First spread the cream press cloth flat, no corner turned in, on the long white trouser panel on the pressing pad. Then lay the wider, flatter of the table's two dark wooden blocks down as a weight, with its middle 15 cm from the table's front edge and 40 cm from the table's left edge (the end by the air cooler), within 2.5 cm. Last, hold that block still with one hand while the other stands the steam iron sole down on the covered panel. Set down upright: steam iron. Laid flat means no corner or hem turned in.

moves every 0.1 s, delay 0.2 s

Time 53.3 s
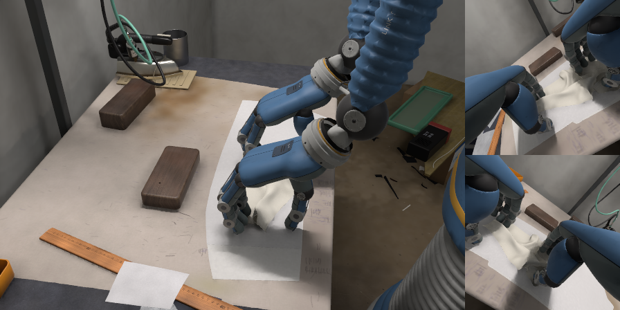C537 R527669470499600499401499512066t527535698i537624700m507629699r478624694e596509513 L517669424498600498597501474072t526474698i537376700m507376699r478375694e588501420

Rm500498500
Rt499499500r500498500 L499495500501500500500t500492500i500508500m500507500r500508500
Rr500498500 L495488501503500500500t500487500i500512500m500512500r500512500
Rt499498500 L491483503506499500500t500488500i500512500m500511500r500512500
R501498500 L488481507509498501500t500490500i500511500m500511500r500511500
L488485510511498501500t500497500i500505500m500504500r500505500
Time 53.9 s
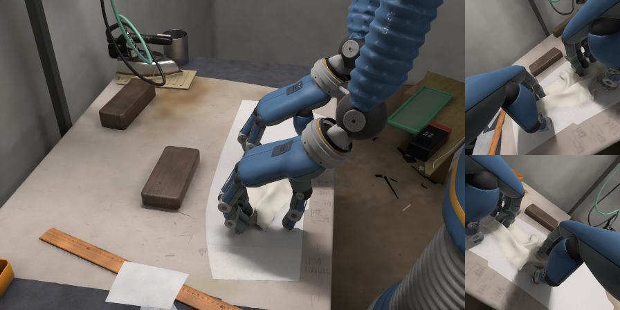C537 R526669470498600499401499512062t527537697i537622700m507627699r478621694e596509513 L517668424498600499597502474059t526468698i537383700m507383699r478383694e587501418

L489491512511498501500t500497500i500504500m500505500r500504500
L492498512510498500500t500500499i500501500m500500501
L495506510507499500500t500493498i500505499m500502499
Rt500499500 L498510507505499500500t500498500i500501500m500501500
L500512504t500493499i500504499m500502499
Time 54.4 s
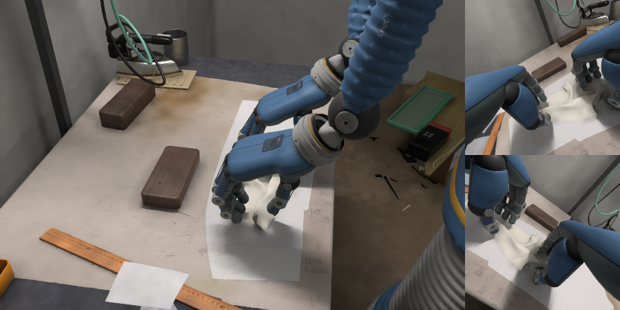C537 R526669470498600499401499512063t526536697i537622700m507627699r478620694e596509513 L512663428497599513597506478039t527459698i537394700m507393700r478393694e583498404

L501511502t501489498i500506498m500504499
L501508501t500501500i500498500m500500501
L501505501t499506502m500499501
hold
Lt500503501
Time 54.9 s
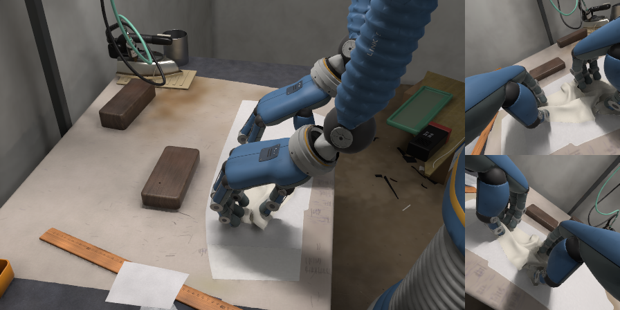C537 R526669470498600499401499512064t526535697i537622700m507627699r478620694e596509513 L511668430497599517597506479029t527451696i537397699m507395699r478394694e577503402

hold
hold
R501500501 L501500501t500501500
L501501501
hold
hold
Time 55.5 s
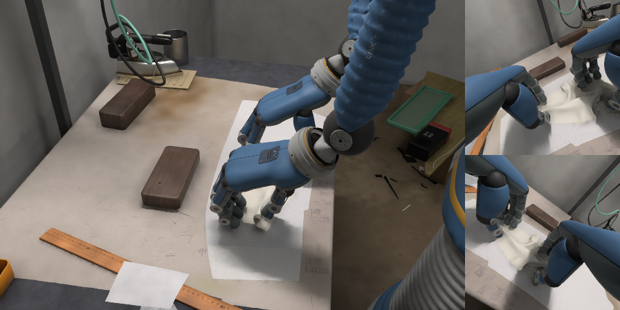C537 R526669470499600499401499512064t526535697i537622700m507627699r478620694e596509513 L511669430497599517597506479035t526456698i537394699m507394700r478394694e577503402

R500500502 L502500500499500500500t500504500i500498500m500498500r500498500
R498500504t500496501i500503500m500502500r500503500 L502500500499500499500t500513500i500490500m500490500r500489500
R497499507t500485501i500511500m500508500r500512501 L502500499498500499500t500525500i500482501m500482500r500485500
R495500509t500476500i500518500m500514500r500520500 L502500499498501498500t500535499i500476500m500476500r500483500
R495500510t499477500i500516500m500512500r500518500 L502500499t500542498i500475500m500475500r500480501
R496500510t499481499m500508500e496504504 L503500498498501499500t500545495i500475500m500475500r500477501
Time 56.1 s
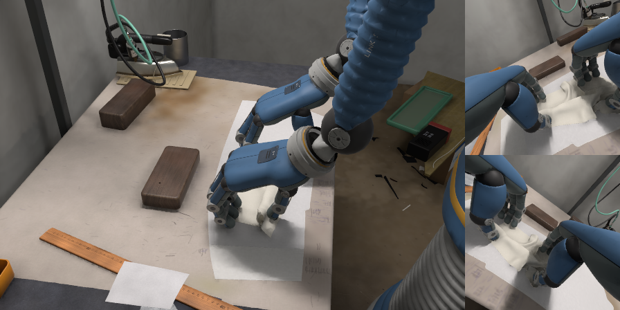C537 R525669471499600499401499512078t527527698i537629700m507632699r478628694e596509514 L511669430499599516598505479064t527470698i537380700m507380700r478381694e577503402

R498499510t499487499m500505500e497504504 L503499498497500500500t500540493i500477500m500470499r500476500
R500499510t499491499e497504505 L502499498497500499500t500509500m500473499r500480499
R502499509m500504501e497504506 L501499499t500489504m500481498
R502499507t500501500e497504505 L501498499498500499500t499483505m500497500r500495499
R502499505t500503501m500501501r500498500e497504503 Lt499490503m500505501
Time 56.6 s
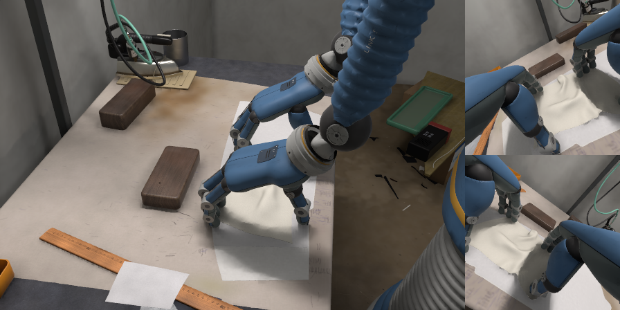C537 R524669475499600499401499511114t526503697i537642700m507642699r478642694e595509516 L511669429501599512597502478154t527521694i537345700m507337699r478346694e578503404

R502500504t500508501i500498500m500498500r500495500e497504501 L502498499t499496501m500509501
Rt500512501i500496500m500496500 Lm500507501
Rt501516500i500493500m500495499 Lt500499500
Rm500495499 Lm500503500
Rt500509500i500496500m500495500r500496500
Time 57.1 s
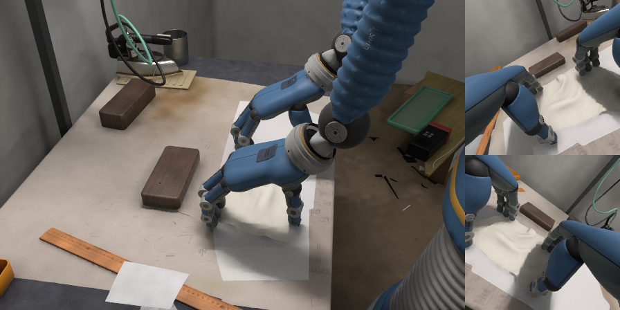C537 R524669476499600499401499512105t526509698i537639700m508642700r478638694e596509518 L511669428501599511597501478137t526506698i537344700m507343699r478343694e579502404

Ri500497500m499495500r500494500
Rt500503500m499496500r500494500 Lm500502500
R501500501t500502500m500497500r500495500
Rm500498501
Rr500498500
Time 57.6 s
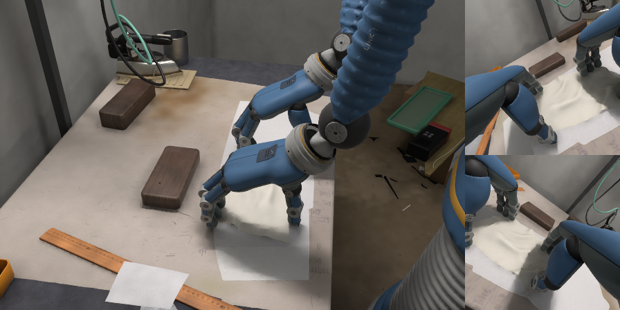C537 R524669476499600499401499512091t527517698i536633700m507635699r478631694e596509518 L511669428501599511597502478136t526506698i537344700m507344699r478343694e579502405

R501499501t500501500m500498500 L501498501m500501501
R501496500t499500500i500501500m500500499r500502500 L502494501
R501491501t499498500i500503500m500502500r500506500 L501490500
R501484504499500502500t500496500i500504500m500504500r500508500 L500484498
R502478510497500502500t500496500 L498479492501501501500m500499500
R503477523494499504500 L494476482504503502500
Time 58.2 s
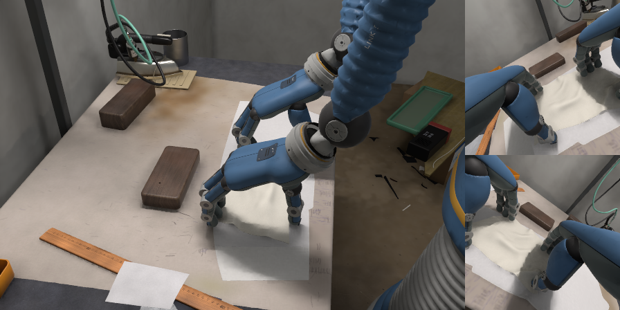C537 R524668477499600499401499512092t526516698i537634700m507634699r478632694e596508518 L511668428501599511597501478135t526506698i537344700m507345700r478343694e580501404

R503477534491497505500e511500572 L490477472506504503500
R504480542490497505500e514505585 L486479465507505503500
R504481543489496505500e519510589 L485480463508505503500
R504484538490497504500e519517586 L487483467507505502500
R504487531492498503500e518522576 L491486474506503502500
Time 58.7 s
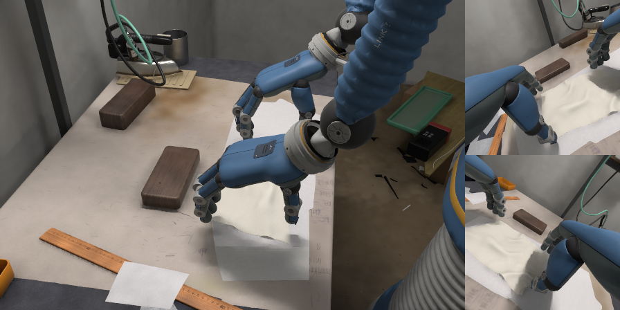C537 R524659485493599491401493509098t526513698i537636700m507637699r478637694e601505539 L508660421499599516596505474136t526506698i537344700m507345700r478343694e580497385

R503493520495499502500 L495491484
L498495492
hold
hold
hold
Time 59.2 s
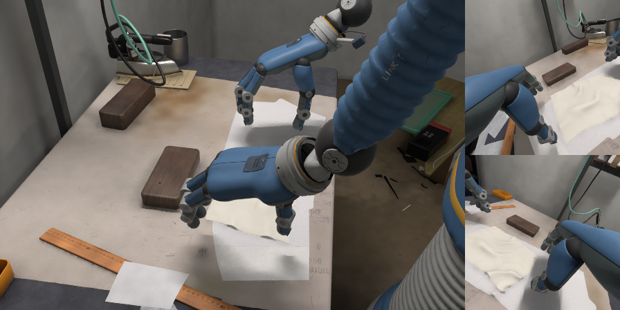C537 R525655496488597480401489507098t526513698i537636700m507637699r478637694e609511567 L504655411497597523595510470136t526506698i537344700m507345700r478343694e580498359

hold
R501500494501502499500t500494500i500506500m500506500r500507500 L503501506498501500500t500493500i500507500m500507500r500508500
R501504487503504497500 L505504514495503500500t500488500i500512500m500511500r500512500
R499509474506506495500e475494446 L507509525492505500500t500489500i500511500m500511500r500512500
R499513465509508494500e469498434 L508513533489506499500t500497500i500501500m500500499r500505500
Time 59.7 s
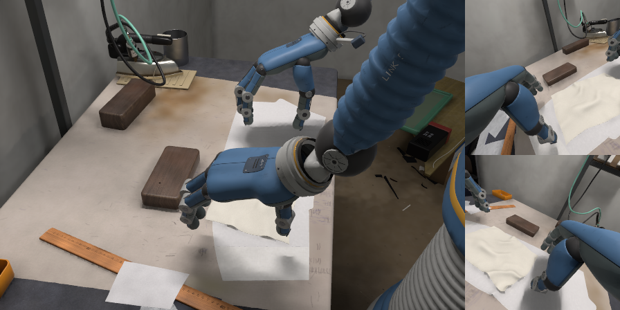C537 R525655496488597481401490508101t526512698i537638700m507638699r478639694e608511567 L504655411497597523595510470132t526504698i537346700m507346700r478345694e580498360

R499515459511509493500e468500422 L509516538487506499500t500486500i500507500m500504499r500503500
R500517459511509494500e472502418 L510517538487506499500t500498500i500502500m500501500r500501500
R501516467509507495500 L509516529490504500500t500488500i500508500m500506500
R501516478 L507515519494503501500t500505500i500499500m500501500
R501514488503502499500 L504514510m500501500
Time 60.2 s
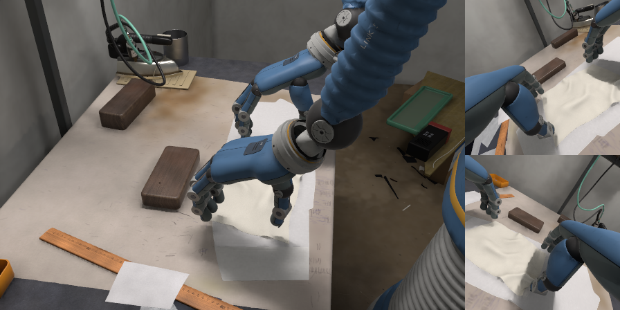C537 R524661484496600493402498519109t526507698i537642700m507643699r478644694e598509540 L507661423500600508592503462103t527487698i537359700m507357699r478357694e579498386

R501514495 L502514505
R501512498 L501511503
R501509499499499501500 L501508501
R501505500
L501500501
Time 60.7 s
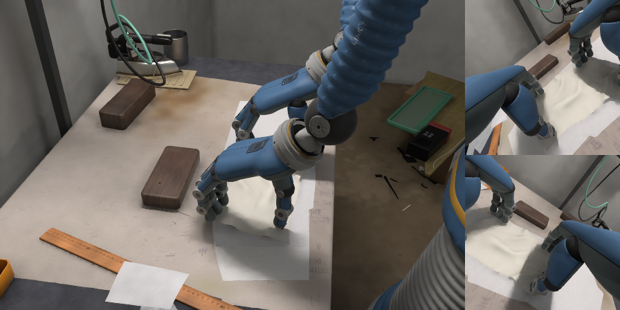C537 R524668478499600499403499523109t526507698i537642700m507643699r478644694e593512527 L508668427500600503591501459107t526492698i537359700m507358699r478357694e578502400

hold
hold
Lt500500499
hold
R501500502t500490500i500509500m500510501r500508500 L502499499t500510500i500490500m500489500r500491500
R500500504t500484499i500513500m500516500r500512500 L502500497t500513500i500489500m499485500r500489500
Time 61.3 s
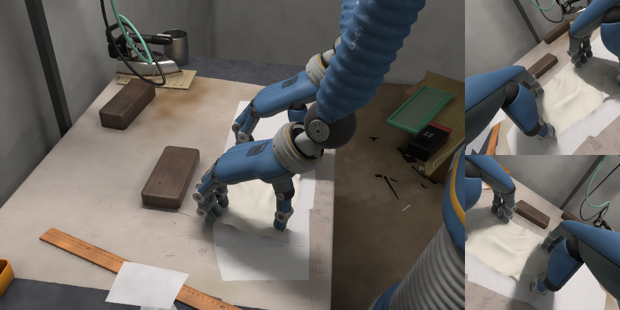C537 R524669478498600498402499522110t526507698i537642700m507643699r478644694e592514528 L508669427500600503591501459108t526492698i537359700m507358699r478357694e577503400

R499500507t500483499m500517500 L503500495m499485500
R498500508t500493499m500513499 L503500494t500505500m500491500
R497500508t500501500 L503499494
R498499506t500506501i500499500m500499500r500496500 L503499495t500499500m500497500r500502500
R499499504t500511502i500496501m500493501 L503499496t500494501i500502500m500502500r500504500
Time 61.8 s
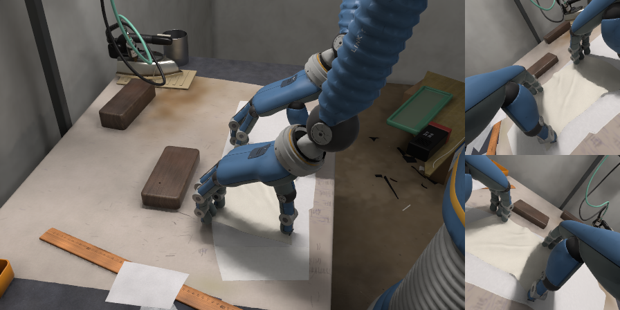C537 R523669479498600498402498522142t526490697i537655700m507661699r478656694e592514529 L509669426500600503591502459133t527504698i537348700m507342700r478346694e577503399

Rt500515503i500493501m500492501 Lt500488501i500505501m500506500
Rt500512502m500493501r500498500 Lt500482501i500508501m500508500
Rt500506501i500498500m500496500 Lt499486501
Rt500501500 Lt499492500m500504500r500503500
Rt500498499i500502499r500499500 Lt499497500i500501499m500503500r500504500
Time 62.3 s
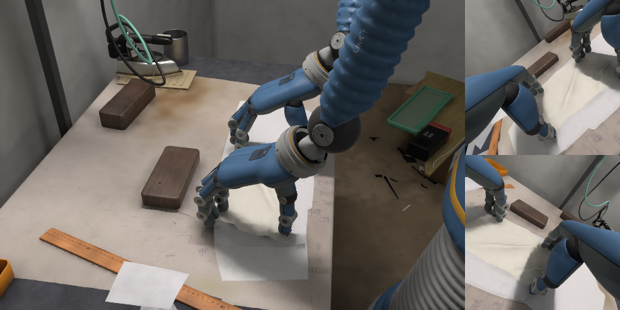C537 R523669481498600498402499522122t527503700i537648701m507654700r478651694e592514530 L510669424501600503591501459117t527493699i537355701m507347700r478350694e577502398

Rt500497499i500502499 Lt500500499i500500499r500504500
Rt500497499r500498500 Lt500501499r500503500
Rr500497500 Lm500502500r500504500
Rm499499500 Li500501500m500503500r500504500
R502498500t500498500 L501498500
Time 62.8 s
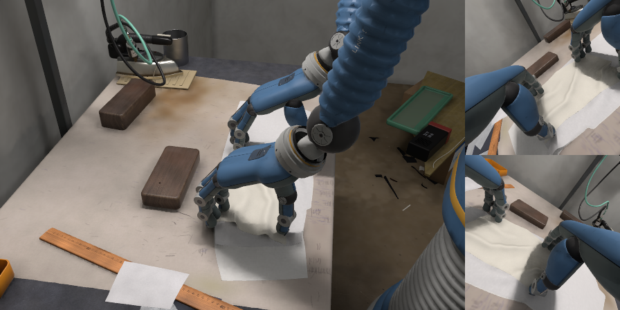C537 R522669481498600498402499522126t527500699i537650700m508653700r478649694e592514530 L509669425500600503591501459114t527493698i537356700m507349699r478356693e577502398

R502495500 L501494500r500502500
R502489502 L501489499m500502500
R502483504499500501500t500495499i500505500m500503500r500509500 L500483497501499500500
R503479512497499502500t500496499 L497479490504499500500t499510500i500491500m500496500r500488500
R505478522494497503500 L493478480508498499500t499511500i500490500m500495500r500487500
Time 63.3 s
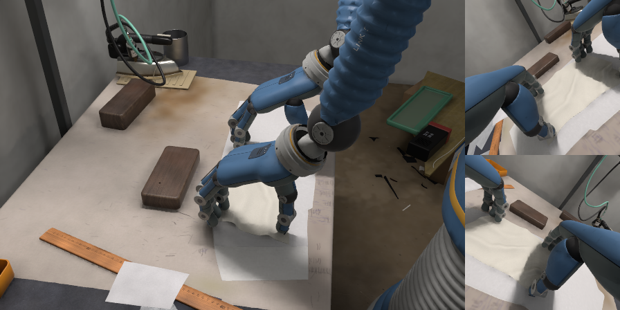C537 R523668481498600498402499522127t526498699i537651700m507652700r478648694e593513530 L509668424500600503591501459112t527492698i537357700m507352699r478359693e577501397

R505479533491495504500 L488479469512497498500e490501411
R507481540489494505500 L485480463514496497500m500498500e491508400
R507483539489494505500 L485483463514496498500e495513405
R506487533491496503500 L489485470512497498500e498516417
R505491523494497502500 L493490480508498499500e499515441
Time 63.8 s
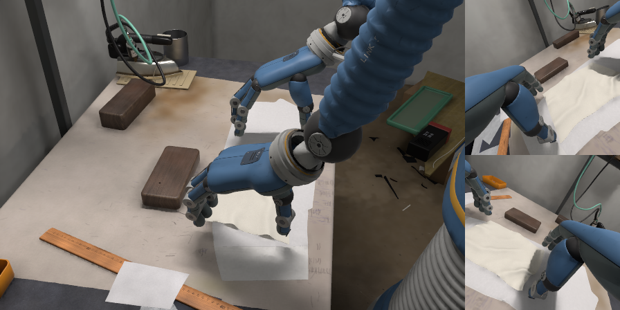C537 R524659491493599488401495516135t526495698i537656700m507655700r478656694e600510550 L505659415502599516593504463130t526503698i537347700m507347699r478346694e578498373

L497494489e498511468
Le496507489
hold
R501498501
hold
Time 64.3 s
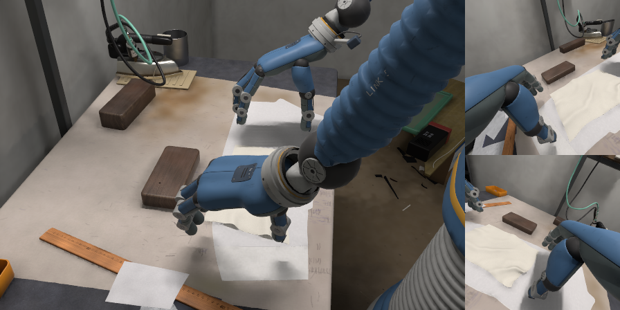C537 R525656498491598480401493513135t526494698i537656700m507655700r478656694e608514570 L502656408503597525594506465130t526503698i537347700m507347699r478346693e579502349

R502498500t500505500i500496500m500496500r500497500 Lt501495500i500503500m500504500r500505500
R505500496500501499500t500512500i500489500m500488500r500489500 L502499504499501501500t501488500i500511500m500512500r500512500
R509502490501501498500i500489500r500489500 L504501507498502501500t500488500i500511500m500512500r500512500
R516504480503501497500t500505500i500496500m500495500r499496500 L507504513495505501500t500488500i500510500m500512500r500512500
R522505473505502496500t500501500r499497500e485487454 L509507518492507502500t500489500i500511500m500512500r500512500
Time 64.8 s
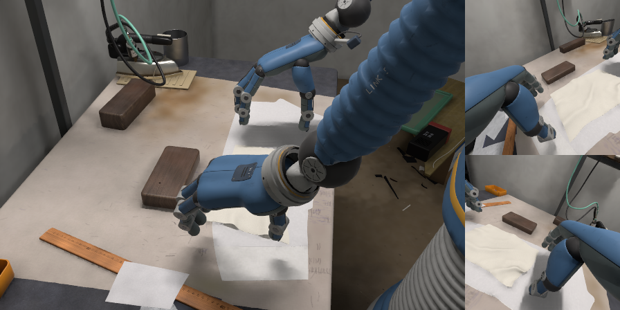C537 R525656497491598481401494514118t526503698i537647700m507647700r479649694e608513569 L502656409502597524593507465114t527495698i537355700m507355699r478355693e579502350

R527507467506502495500t500505500i500498500m500499500 L511509523490509503500t500490500i500511500m500512500r500512500
R529507465507502494500t500501500 L512511526489510503500t500490500i500511500m500512500r500512500
R529508466507502494500t500503500i500499500m500498500 L512510526489510503500t500490500i500512500m500512500r500512500
R528508467506502494500t500498500i500499500 L511510525490510503500t500491500i500512500m500512500r500512500
R523506472505501495500 L510507519492508502500t500491500i500513500m500512500r500512500
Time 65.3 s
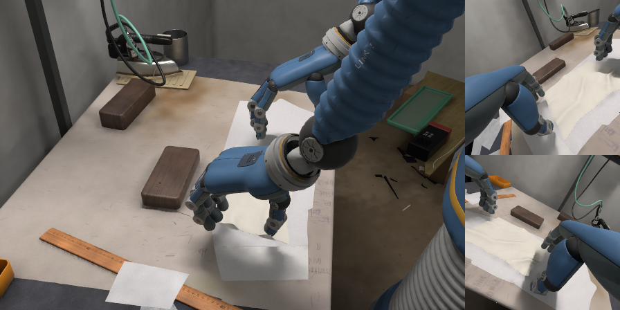C537 R535659486497599488401499517110t526508698i537643700m507644700r478644694e603508552 L506661416502599513589504454079t527478698i537372700m507375700r478374694e577500367

R518504479503500496500e495495463 L508505514494506501500t500491500i500506500m500505500r500505500
R511502488502500497500e497497477 L505502508t500490500i500506500m500505500r500504500
Lt500499500m500502500
Lt501489498i500511498m500506499
Lt500499500i500503500m500501500
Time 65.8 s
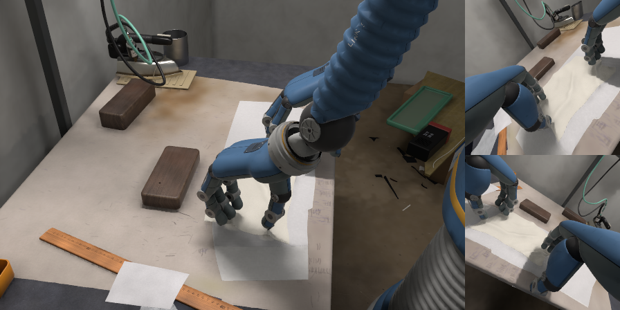C537 R543662476503600494402504519110t526507698i537643700m507643700r478644694e601504532 L509664422500600502584501445050t527464698i537388700m507389700r478388693e577499385

Lt500489498i500505499m500503499
Lt499502501i500496501m500498501
R500498501t500509500i500492500m500492500r500492500
R497499501t500513500i500489500m500488500r500488500
R491499502501500501500t500512500i500489500m500488500r500488500 Lm500499500
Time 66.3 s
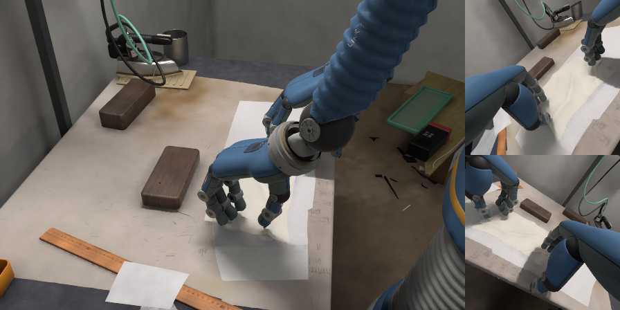C537 R543662476503600494402504519110t526507698i537642700m507642700r478644694e601504532 L509664422500600503584501445041t527458697i537392700m507390699r478388693e577499385

R485500504501500502500t500511500i501489500m500488500r500488500
R480499505501500503500t500510500i501488500m500488500r500488500
R478500506501500503500t500509500i500488500m500488500r500488500
R477500506502500503500t500509500i500488500m500488500r500488500 L501499501
R477500506502500503500t500509500i500487500m500488500r500487500 L501501501
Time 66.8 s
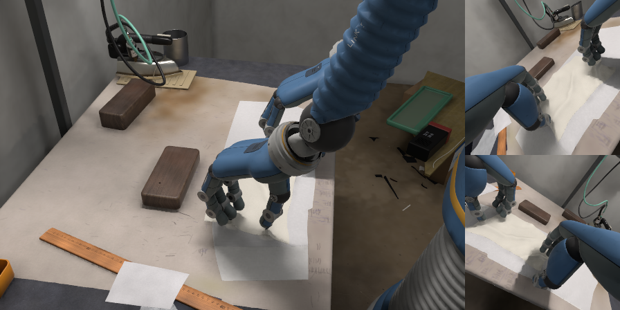C537 R538662477502600495402503519070t527526698i537622700m507622700r478623694e600505532 L508664422500600503584501445046t526461698i537390700m507389700r478388693e577499385

R480500505502500503500t500509500i500487500m500488500r500488500 L501503500
R484502504t500510500i500494500m500495500r500494500 L501505500
R489505503t500510500i500496500m500496500r500496500 L501506500
R494509502500501502500t500506499i500494499m500497499 L501506501
R498511502t500501500i500499500m500499500 L501506501
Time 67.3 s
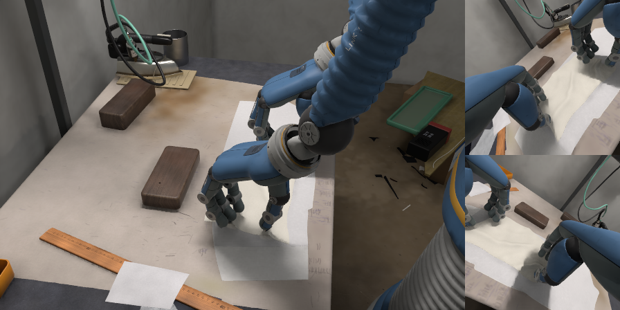C537 R528663479499600498402500518040t527540698i537606700m507606700r478607694e597508531 L508665422501600503584501445046t526461698i537390700m507389700r478388693e576500386

R499511501t500504499i500498499m500498499 L501506501
R500509501500500501500t501512497i500495498m500497499 L501505500
R500507501t500501500i499500500m500499500 L501504500
R500504501i500504501m500502501
Rt499494502 L501500501
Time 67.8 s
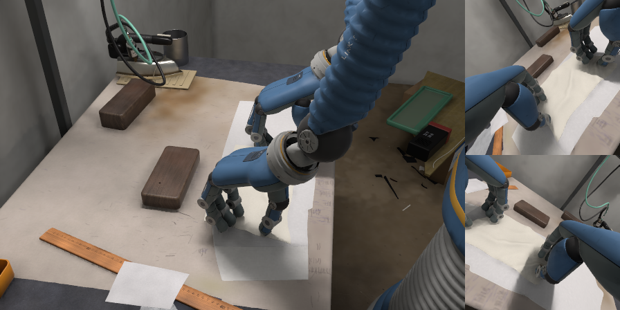C537 R527668479498600498402499519024t527551696i537599698m507602699r478605694e594512531 L508669422501600503584501445046t526461698i537390700m507389700r478388693e574502387

hold
hold
hold
R506500500t500490500i500508500m500509500r500509500 L503500500t500509500i500492500m500492500r500493500
R511500499t500478500i500517500m500519500r501514500 L505500499500500501500t501513500i500490500m500488500r500490500
R514500499500500501500t500474500i500517500m500523500r501515500 L505500498t501514500m500488500
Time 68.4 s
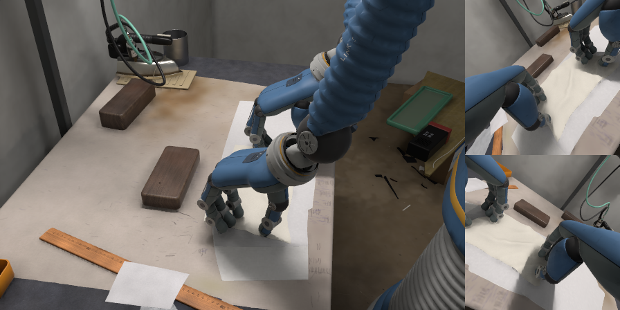C537 R527669479498600498402498519036t527545698i537606700m507606699r478607694e593513531 L508669422501600503584501445049t526462698i537388700m507387700r478386694e574503387

R514500499t500477500m500515500r500511500 Lt501511500m500492500
R511500500t500485499m500505500 L504500499t500508500m500499500
R507500500m500497500e499501497 Lm500503500
Rt499501500m500501500r500498500 Lt499501500i500502500m500501500r500503500
Rt499513501i500497500m500499500r500497500 Lt499494500i500504500r500505500
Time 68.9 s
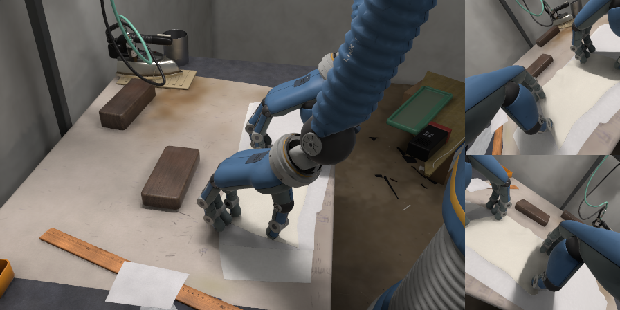C537 R531669479497600498402497519082t527518697i537623700m507627699r478624694e593513531 L509669421500600503584502445071t527475698i537380700m507376700r478378694e574503388

Rt500522499i500492499m500498499 Lt500489499i500505499m500500499
Rt501528497i500488498m500494499 Lt500488499i500505499m500502499
Rt501521497i500490499m500494499r500498500 Lt500492499r500502500
Rt500508499i500495500m500495500r500495500 Lt500497500r500502500
Rt499499501m500496500r500493500 Lt500500501r500503500
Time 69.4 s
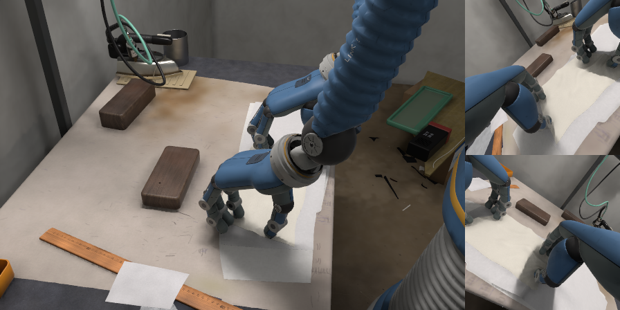C537 R531669479497600498402498519046t528545695i537612698m507622699r478621694e593513530 L509669421500600502584501446057t527465697i537386699m507378699r478383694e574503388

Rt499495502r500494500 Lm500501501
Ri500500501m500497501r500495500 Lt499501500
Rt499497501 Lm500502500r500502500
Rr500497500
Ri500499500m500498500r500497500
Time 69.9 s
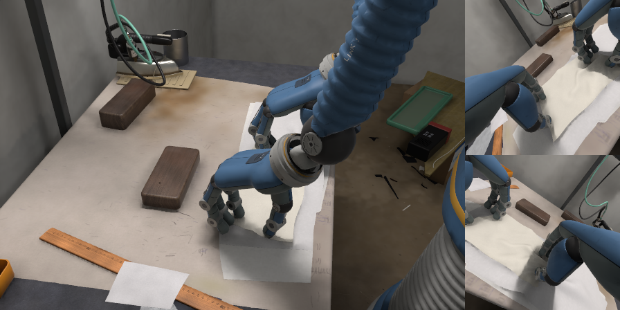C537 R531669479497600498402498519045t527543697i537610699m507617699r478611694e594512530 L509669421500600502584501445056t527465697i537386699m507380699r478387693e574503388

Rt500498501
hold
Rt500498501 Lt500501501
Rm500499500r500499500
R501498501 L501497500
R501493501r500499500 L501494500
R501487502m500499500 L501488500
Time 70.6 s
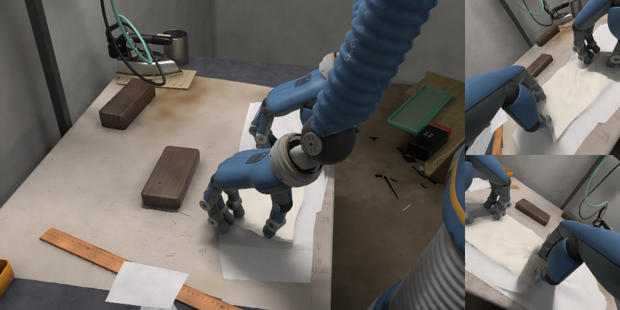C537 R531669479497600498402498519044t527543697i537610699m507615699r478608694e594512530 L509669421500600502584501446056t527465698i537386699m507381699r478388693e574503388

R501480505499499501500t500495500i500503500m500498500r500506500 L500481498501499500500
R500476512497499501500t500487500i500512500m500507500r500514500 L498476493503497499500t500505500i500493501m500499501r500490500
R499477525494498502500t500486500i500513500m500509500r500515500 L493476483507494498500
R497479535491497503500t500491500m500508500 L488478473511491497500m500499500
R497482543490496504500 L484481466514490497500
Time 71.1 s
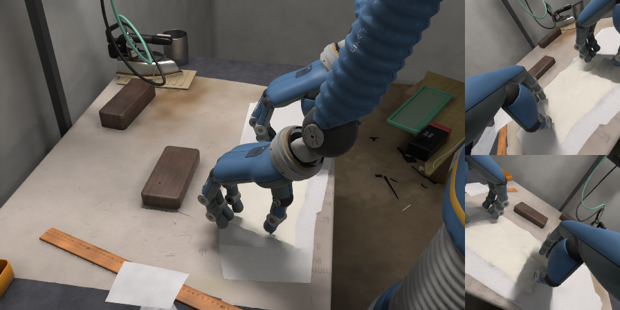C537 R531662482496600495402497518064t527530698i537620699m507620699r478621694e599508537 L508662419501600505585502448063t527469698i537381700m507380700r478380694e578499380

R497484542489496504500t500499500e524513579 L484483466514489497500
R498487537491498504500 L488485471512491497500
R500490527493499503500 L492489479509493498500
R501494516 L496493488505496499500
L498496495
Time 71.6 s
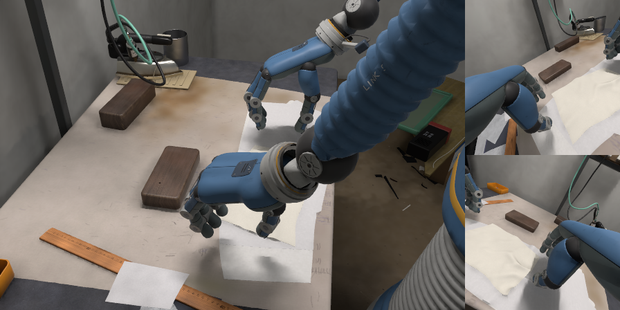C537 R529656496491598483401493513071t526526698i537623699m507623699r478624694e607510563 L503656408503597522591506460065t527471698i537380700m507379699r478378693e579502349

R500499503500500500500
hold
R501499501
Rt500498500i500503500m500503500r500503500 L502498501t500502500i500499500m500499500r500499500
R502498500500498500500t500489500i500511500m500511500r500511500 L505498504499502500500t500510500i500490500m500490500r500491500
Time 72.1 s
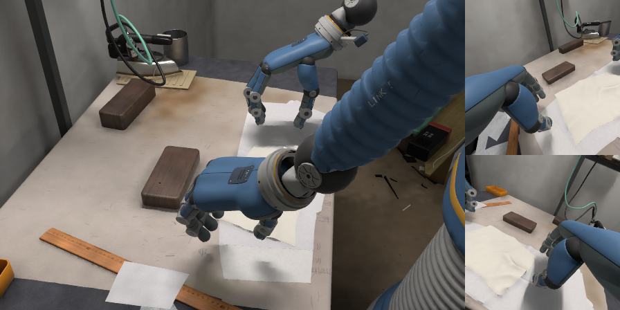C537 R529655498491598480401493513071t526526698i537623699m507623699r478624694e610512570 L502655406503597525592507462065t527471698i537380700m507379699r478378693e580504340

R501498501501495500500t500481500i500519500m500519500r500519500 L509498508499504501500t500518500i500482500m500482500r500483500
R501498502502490500500t500476500i500523500m500523500r500523500 L516498515497508502500t500524500i500476500m500477500r500477500
R501498502504485500500t501479501i500519501m500525500r500525499 L523498523496513502500t500526500i500477500m500475500r500475500
R502498503505480500500t501485501i500519500m500520500r500520499e504500504 L529498530495517502500t500523500i500480500m500476500r500480500
R501498503505478500500t500487499e504504510 L534498533494519502500t500515499r500486500e496500511
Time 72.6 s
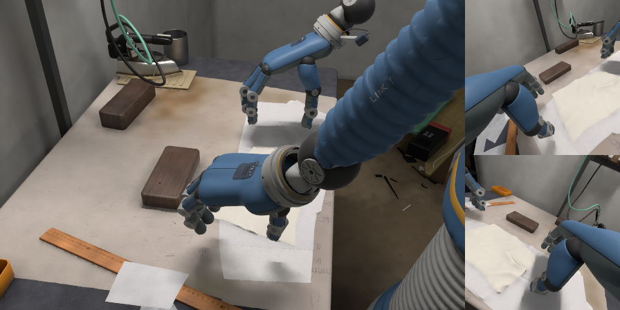C537 R529655498492598481400493506118t526504698i537647700m507647700r478648694e611512571 L505655409503597523590507457110t526493698i537357700m507357700r478356694e580503341

R501498502505477500500e503508513 L536499534494520503500t500507499i500493500r500492500e496499514
R502498502505478500500i500502500e501508511 L537498535494521503500i500496500
R502498502505478500500i500501500e499503503 L537499536494521503500
R502498501505478500500e497499496 L536499535494520502500
R502497501505477500500 L537499535494520502500
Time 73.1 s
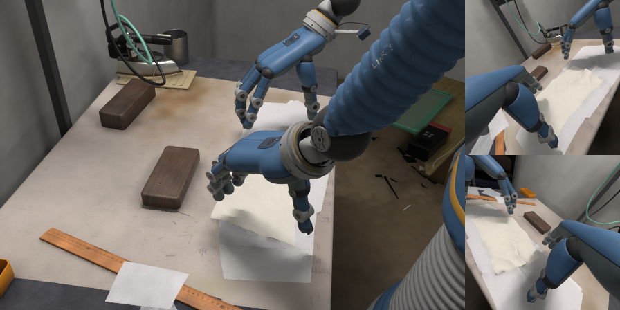C537 R529655499498599488404495473150t527487698i537664700m507663700r478664693e613512574 L518655422504599513574506433150t526513698i537338700m507337700r478337694e581500349

R501498501505478500500 L537499535495520502500
R502498501505478501500 L537499535495521503500
R502498501506478501500 L537499535495521503500
R502498501506478500500e487489464 L538500535495520502500
R502499501506478500500e485489458 L537500534495520502500
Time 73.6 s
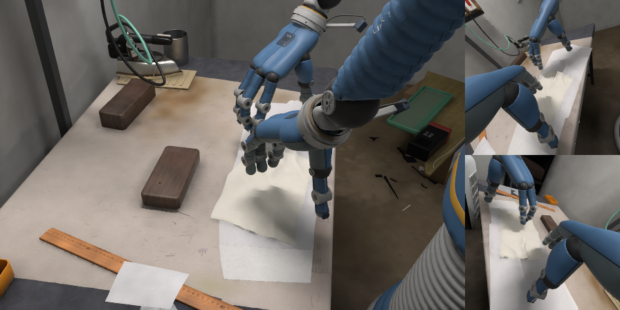C537 R530655500501600495419498442150t527487697i537663700m507663700r478664693e612508569 L532655436502600502551501414150t526513698i537338700m507337700r478337694e581497357

R502500500505479500500 L533503530496517502500
R502502499505481500500 L527507526497514502500
R502509498504486500500e483504472 L520514521499510501500
R503516498503491500500e481511482 L513520515
R503522496e481517494 L507522510
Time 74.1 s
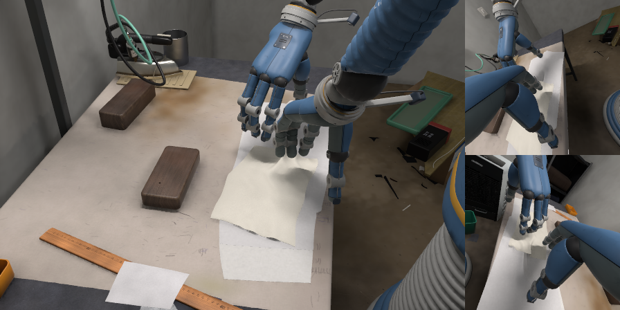C537 R530656501501600504442504418150t527487697i537663700m507663700r478664693e608504554 L546657449498600493526494404150t526513698i537338700m507337700r478337694e579497369

R502523496e482521503 L504521506
R502520497e485520507 L502517503
R502516498500500500500e488518508 L502514502
R502510499 L502509500
R502506499 L502506500
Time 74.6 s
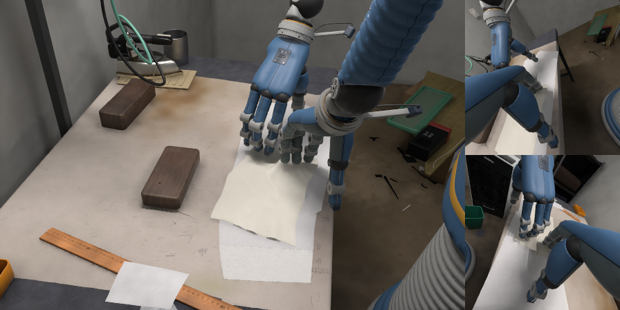C537 R531665500502600505446505416150t527487697i537663700m507663700r478664693e603509553 L547666452498600494524495403150t526513698i537338700m507337700r478337694e577499382

R501503499
hold
hold
hold
hold
